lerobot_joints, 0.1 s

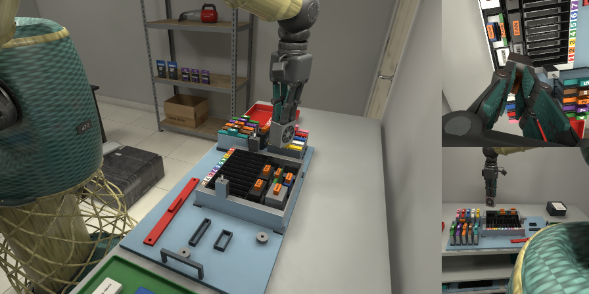R joints 132 12 51 86 -44 -72 -3, 777 44 1095, -1 0 -100, -82 58 0, 12. Torso joints 581. Base. Camera 784 -605 1372, -22 83 -51, 97 25 -1
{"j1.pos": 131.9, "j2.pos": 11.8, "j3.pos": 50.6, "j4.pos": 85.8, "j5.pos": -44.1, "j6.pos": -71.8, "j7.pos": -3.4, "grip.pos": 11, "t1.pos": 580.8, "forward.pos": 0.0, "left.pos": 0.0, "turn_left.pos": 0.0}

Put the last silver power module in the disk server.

{"j1.pos": 129.9, "j2.pos": 12.0, "j3.pos": 51.7, "j4.pos": 83.4, "j5.pos": -46.0, "j6.pos": -73.0, "j7.pos": -13.0, "grip.pos": 0, "t1.pos": 581.0, "forward.pos": 0.0, "left.pos": 0.0, "turn_left.pos": 0.0}
